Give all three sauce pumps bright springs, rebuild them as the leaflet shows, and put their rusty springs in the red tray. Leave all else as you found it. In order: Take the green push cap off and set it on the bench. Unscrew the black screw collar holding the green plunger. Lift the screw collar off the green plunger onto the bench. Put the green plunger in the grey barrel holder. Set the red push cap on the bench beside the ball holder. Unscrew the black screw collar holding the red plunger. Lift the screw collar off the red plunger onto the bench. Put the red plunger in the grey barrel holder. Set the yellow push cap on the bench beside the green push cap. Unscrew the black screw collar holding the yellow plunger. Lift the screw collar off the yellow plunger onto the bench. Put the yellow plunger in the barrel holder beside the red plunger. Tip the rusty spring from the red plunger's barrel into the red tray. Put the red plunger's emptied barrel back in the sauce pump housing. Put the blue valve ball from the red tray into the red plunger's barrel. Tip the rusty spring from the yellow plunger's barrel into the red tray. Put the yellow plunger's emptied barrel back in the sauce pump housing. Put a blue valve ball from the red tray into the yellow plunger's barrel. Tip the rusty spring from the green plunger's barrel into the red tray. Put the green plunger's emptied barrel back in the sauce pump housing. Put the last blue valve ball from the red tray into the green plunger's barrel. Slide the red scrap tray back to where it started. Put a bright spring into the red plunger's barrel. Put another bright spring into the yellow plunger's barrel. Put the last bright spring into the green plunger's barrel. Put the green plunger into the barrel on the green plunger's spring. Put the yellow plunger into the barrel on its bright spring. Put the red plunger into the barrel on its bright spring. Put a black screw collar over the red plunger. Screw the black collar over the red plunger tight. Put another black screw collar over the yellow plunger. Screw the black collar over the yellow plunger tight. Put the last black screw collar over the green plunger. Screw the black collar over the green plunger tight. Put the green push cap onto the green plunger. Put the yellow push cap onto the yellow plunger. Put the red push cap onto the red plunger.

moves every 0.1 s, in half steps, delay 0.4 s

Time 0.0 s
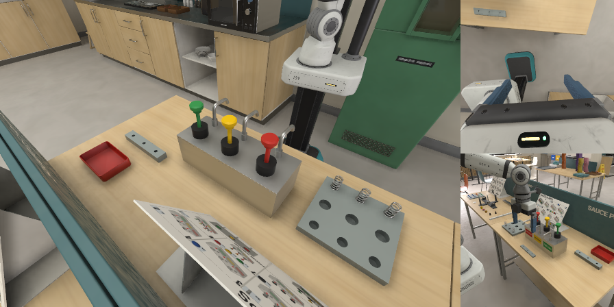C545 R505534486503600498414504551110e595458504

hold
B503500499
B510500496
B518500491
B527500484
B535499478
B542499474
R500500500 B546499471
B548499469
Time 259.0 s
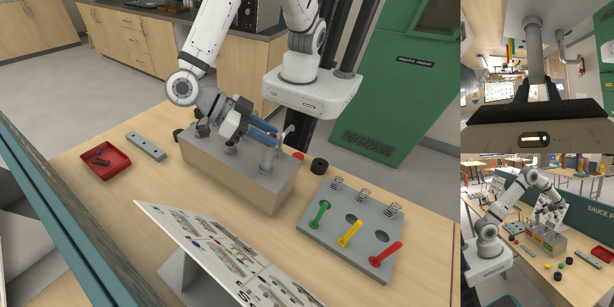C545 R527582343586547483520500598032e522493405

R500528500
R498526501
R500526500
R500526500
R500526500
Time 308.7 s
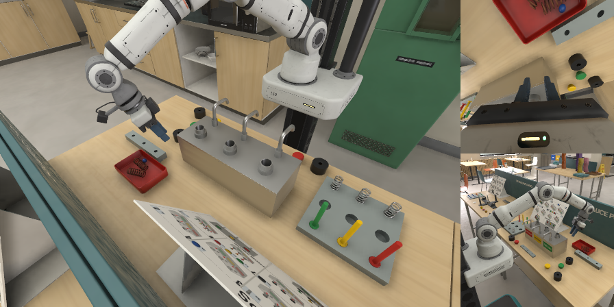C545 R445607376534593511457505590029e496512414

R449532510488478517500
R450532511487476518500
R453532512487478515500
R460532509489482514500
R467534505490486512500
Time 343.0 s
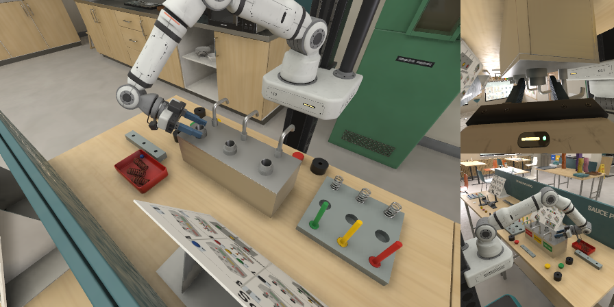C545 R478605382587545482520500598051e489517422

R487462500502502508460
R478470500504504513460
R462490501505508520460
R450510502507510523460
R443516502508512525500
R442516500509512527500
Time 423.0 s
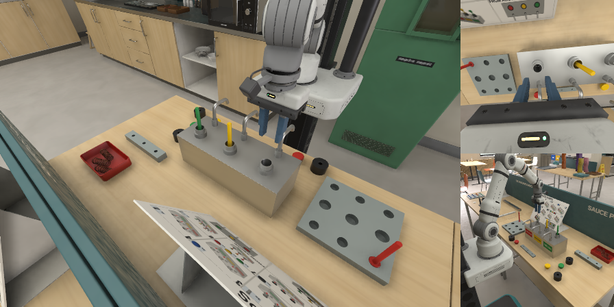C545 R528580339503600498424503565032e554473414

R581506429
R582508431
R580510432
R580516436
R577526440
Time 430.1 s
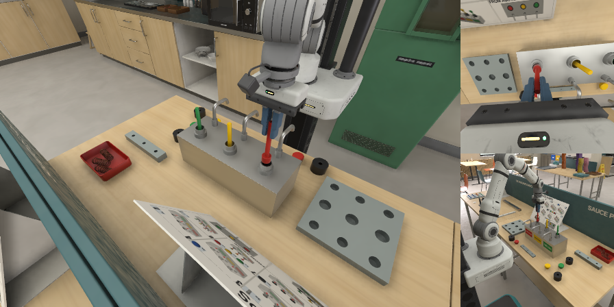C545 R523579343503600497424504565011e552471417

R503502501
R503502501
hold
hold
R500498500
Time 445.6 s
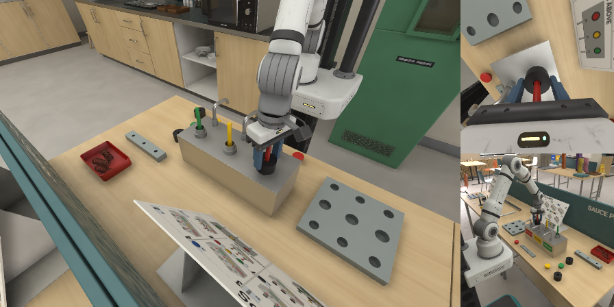C545 R524602343504600501413504451053e548479406

R501502502502596499500
R502502504501596497500
R502502504499596498500
R502502504499596498500
R502502504499598498500
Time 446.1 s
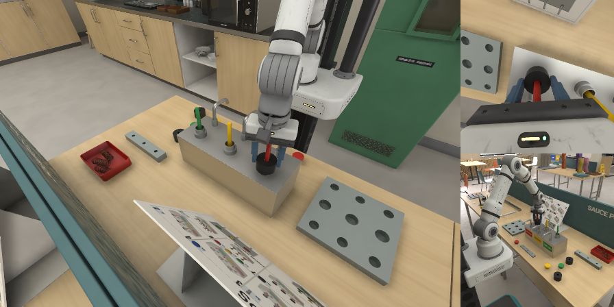C545 R523602343503600498412504547053e548479406

R501502502499598498500
R503502501499596498500
R503502501499596498500
R503500501499596498500
R503500501500596500500
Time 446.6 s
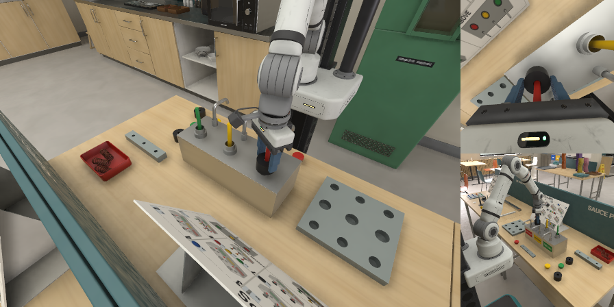C545 R523602344500600496483504598053e548479406

R503500501500598500500
R503500501500598500500
R503500501500596500500
R501500502500592500500
R501500502500576500500
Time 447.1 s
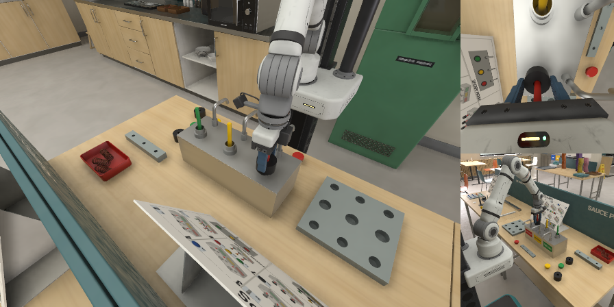C545 R524602344497600497560504580053e548479406

R501500502500556500500
R501500502500530500500
hold
hold
R501500502500500500514
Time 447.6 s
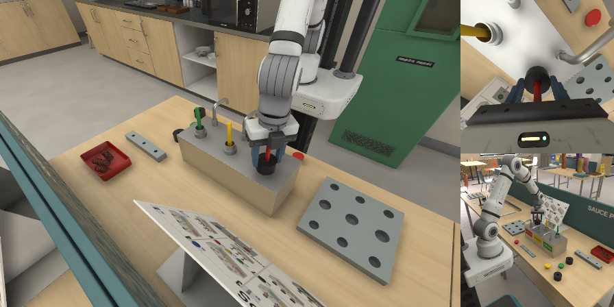C545 R524603344496600500600504508053e548479406

R501500502500500500511
hold
hold
hold
hold
R500498500500496500500
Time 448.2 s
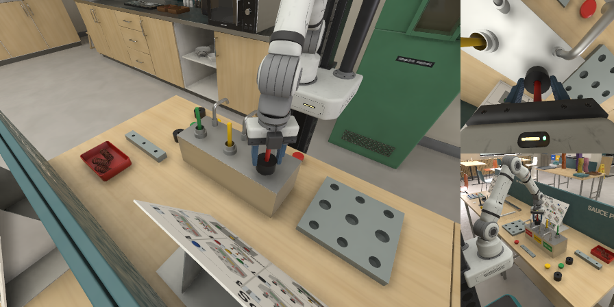C545 R524603344496600500600504504055e548479406

R500498500500484500500
R500500500500464500500
R500500500500434500500
R500500500500408500500
R500500500500396500500
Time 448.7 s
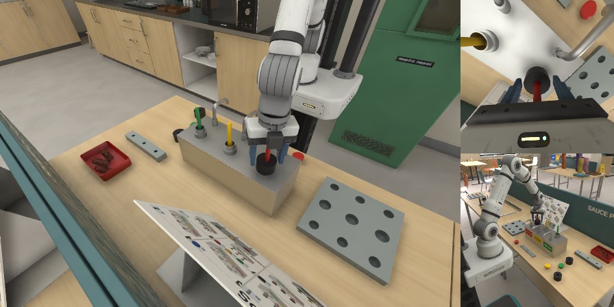C545 R524602344496600500600504509064e548479406

R500500500499394498500
R500500500499394498500
R500500500500394500500
R501500502500392500500
R501500502500392500500
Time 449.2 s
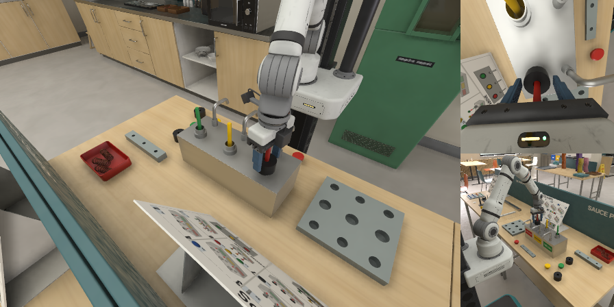C545 R524603344498600497561504579064e548479406

R500500500500394500500
R500498500500394500500
R500500500500394500500
R500500500500394500500
R500500500500392500500
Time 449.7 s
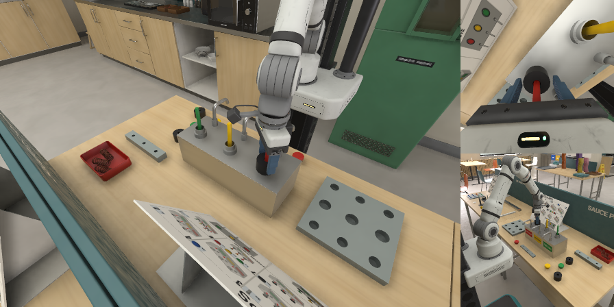C545 R523603344501600496466504594064e548479406

R500500500499392498500
R500500500499394498500
R500498500498394501500
R500500500498394501500
R503500501500394500500
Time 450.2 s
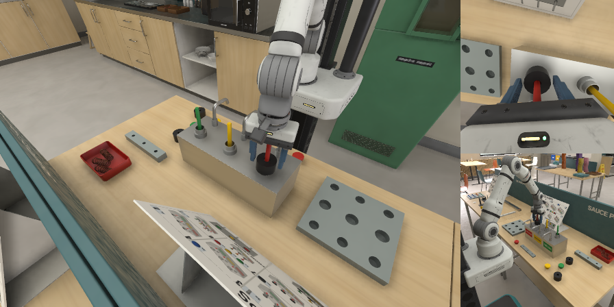C545 R524603343504600499402504522064e548479406

R500500500500394500500
R500500500500392500500
R501500502498392501500
R501500502498394501500
R500498500500394500500
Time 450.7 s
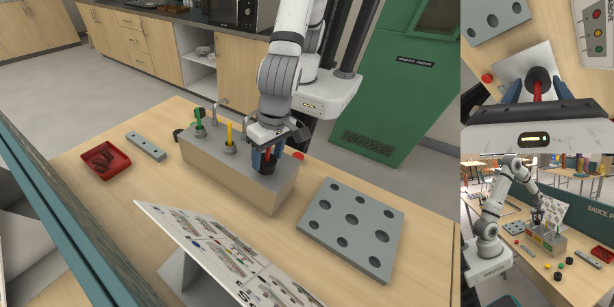C545 R524603343504600502422505437064e548479406

R498498501500398500500
R498500501500422500500
R501500502500450500500
R502500499500476500500
R500500500
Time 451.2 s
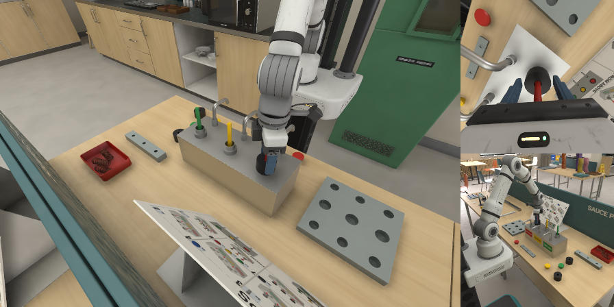C545 R525603343500600504520504402064e548479406

hold
R501500502500500500460
R500500500500500500460
R500498500500500500460
R498498501500500500460
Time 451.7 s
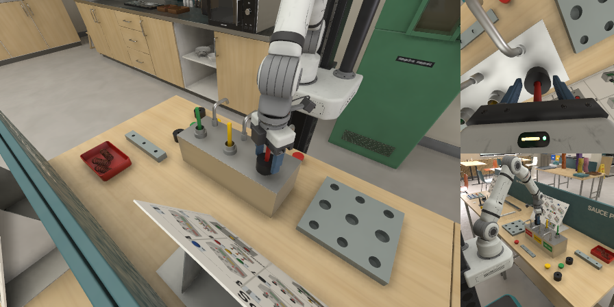C545 R525603344499600504542504409064e548479406

R498498501500502500490
R498500501500516500490
R498500501500536500490
R500500500500566500500
R500500500500594500500
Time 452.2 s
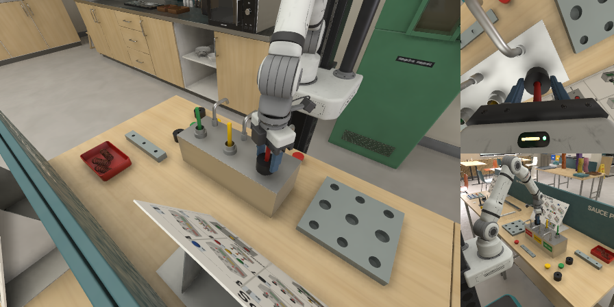C545 R525603343499600504542504409053e548479406

R498500501500606500500
R498500501500606500500
R499500503500606500500
R499500503500608500500
R499498503502608499500
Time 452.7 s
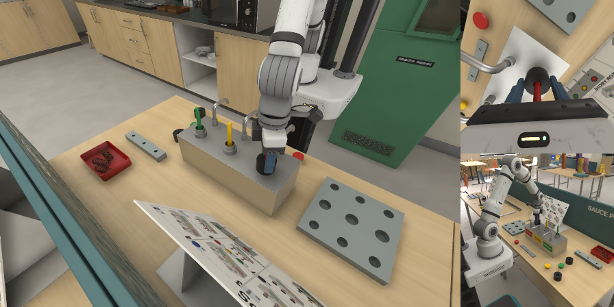C545 R525603343501600504486504401053e548479406

R499498503502606499500
R500498504502606499500
R500498504502606499500
R500498504502608499500
R502498504502608499500
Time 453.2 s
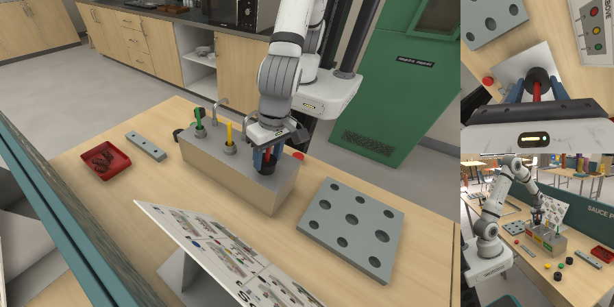C545 R524603342504600501406504467053e548479406

R502498504502606499500
R504498504502606499500
R504498504502608499500
R504496504501608497500
R504496503501606497500
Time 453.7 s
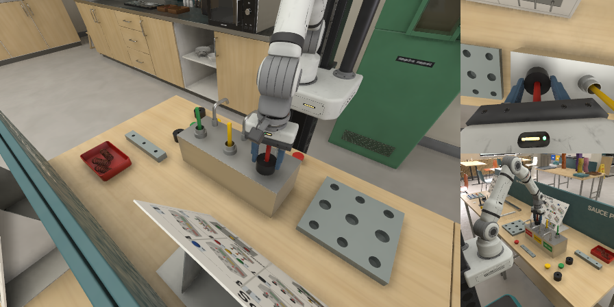C545 R523603343503600497416504554053e548479406

R504498503501606497500
R504498503500606500500
R505498502502608499500
R504498500501608497500
R504496500499606498500
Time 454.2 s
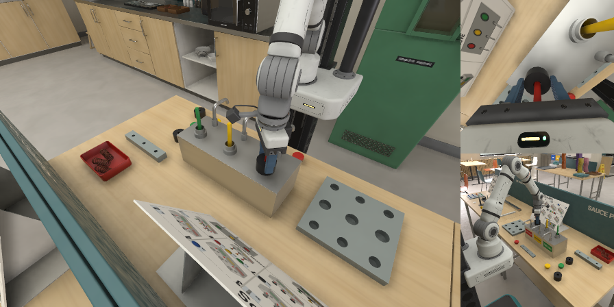C545 R523603344499600496510504599053e548479406

R504496500500606500500
R504498500502602499500
R504498498499578498500
R502498499499550498500
R502498499499526498500
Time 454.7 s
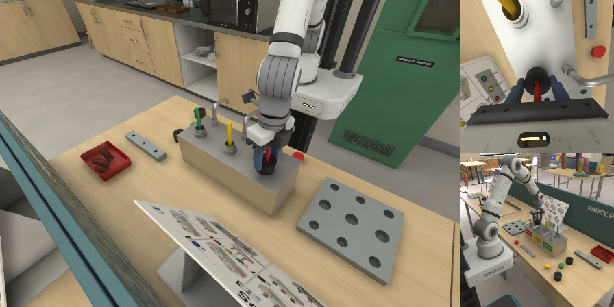C545 R524603344496600499589504545053e548479406

hold
hold
hold
hold
R502498499499500498514
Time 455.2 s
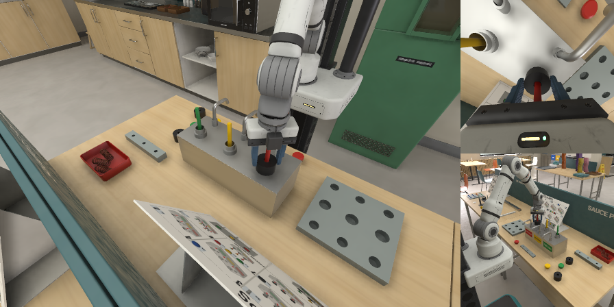C545 R524603344496600500600504504053e548479406

R502498499499500498511
hold
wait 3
R500500500500490500500
R500500500500476500500
R501500502500450500500
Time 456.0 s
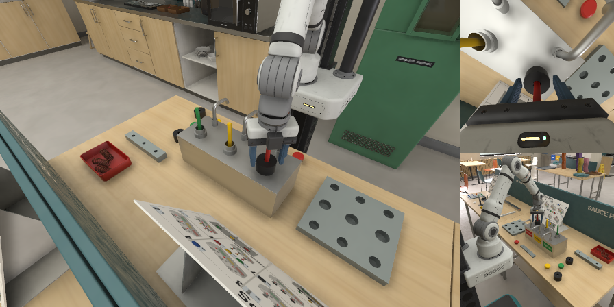C545 R524603344497600500600503504064e548479406

R501500502500420500500
R500498500500400500500
R500500500500394500500
R500500500500392500500
R500500500500392500500
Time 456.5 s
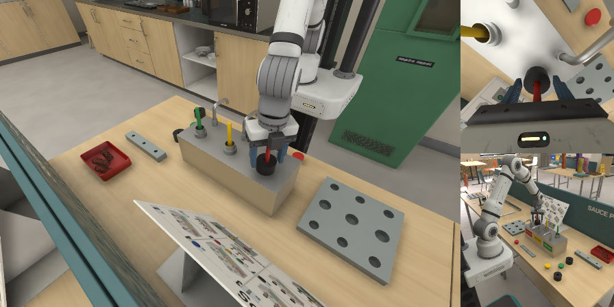C545 R524603344497600499597503524064e548479406

R500498500500394500500
R500500500500394500500
R500500500500394500500
R500500500499394498500
R500500500499394498500
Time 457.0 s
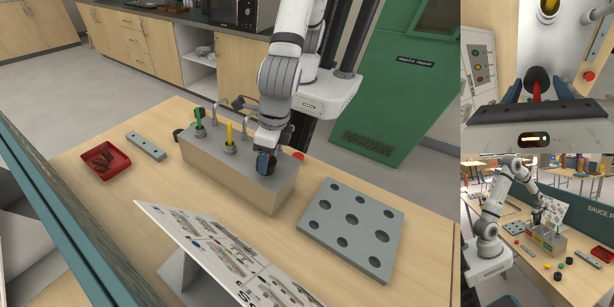C545 R524603344499600497535504594064e548479406

R500500500498394501500
R500500500498392501500
R501498502500392500500
R500498500500394500500
R500498500500394500500
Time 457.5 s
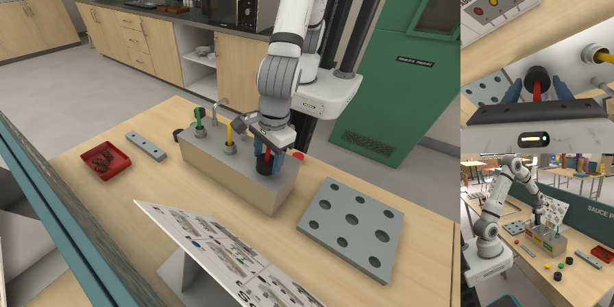C545 R523603343503600497440504580064e548479406

R500500500500394500500
R500500500500394500500
R500500500498392501500
R500500500498392501500
R498498501500394500500
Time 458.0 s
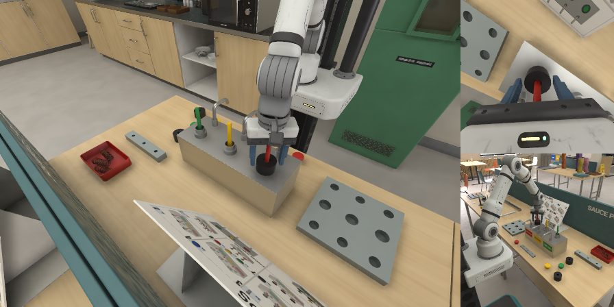C545 R524603343505600500400505492064e548479406

R498500501500394500500
R501500502500394500500
R501500502500394500500
R500500500500408500500
R500500500500436500500
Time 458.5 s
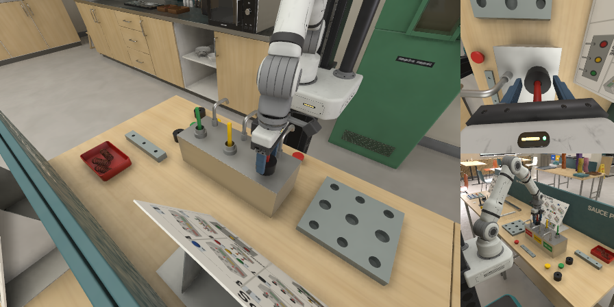C545 R524603343502600504462504408064e548479406

R502500499498464501500
R503500501498486501500
R500500500500496500500
hold
R500498500500502500460
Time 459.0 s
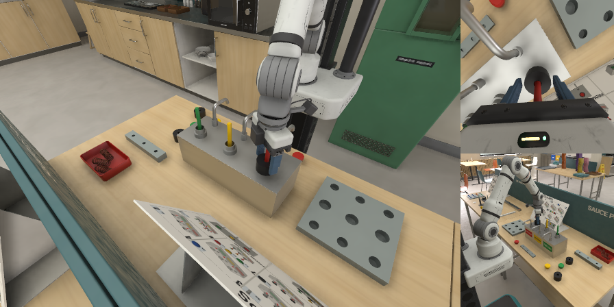C545 R525603343499600504539504408064e548479406

R501498502500502500460
R501500502500500500460
R500500500500500500460
R500500500500500500460
R498500501500500500490
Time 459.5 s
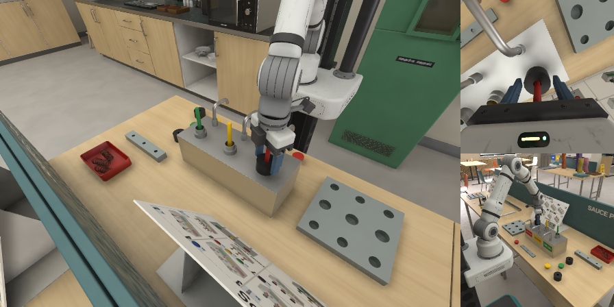C545 R525603343499600504542504409064e548479406

R498500501500508500490
R498502501500524500490
R498502501500550500500
R500502500500582500500
R500502500500602500500
